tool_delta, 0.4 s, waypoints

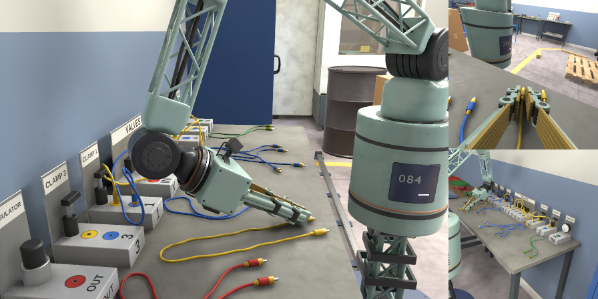R 152 373 697, 83 50 24, 28 0 -96, 12. Camera 1249, 0 31 95, 100 1 0

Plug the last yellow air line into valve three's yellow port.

R509497494499498499488
